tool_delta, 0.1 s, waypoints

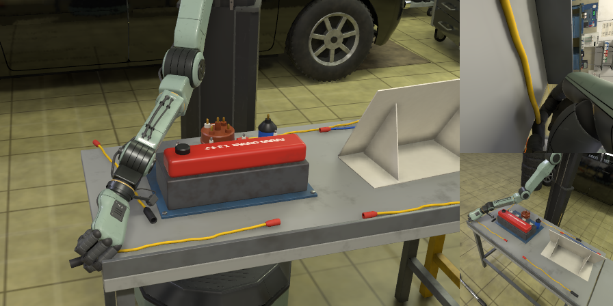R -311 851 1112, -68 71 -20, 27 0 -96, 5, tips 22 37 128, 24 71 130, 8 52 87, -13 48 78. Base. Camera 843, 1 46 89, 100 -2 0

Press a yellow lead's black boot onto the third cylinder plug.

R500500500500500500495t501505498i501495498m500500493r500500496 B501500500
